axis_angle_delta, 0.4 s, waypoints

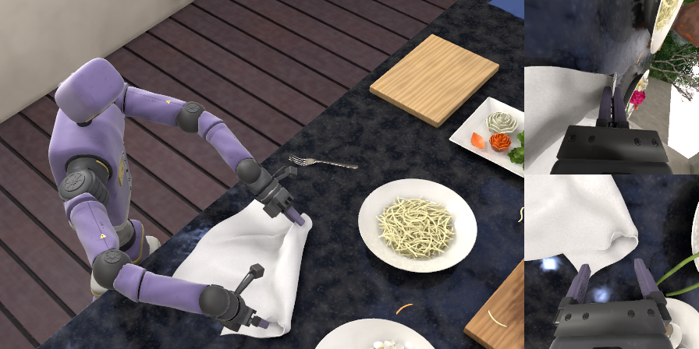R 410 -409 79, 36 27 -89, 79 -60 14, 65. L 534 -140 68, 65 -49 -57, 46 -35 82, 2. Camera 503 -1168 1440, -3 66 -75, 100 -3 -6

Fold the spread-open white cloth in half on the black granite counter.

right position: -0.1 1.8 0.2; rotation: 0.62 0.78 0.00 8.0; gripper: 6.8
left position: 0.1 0.0 0.0; gripper: 0.1
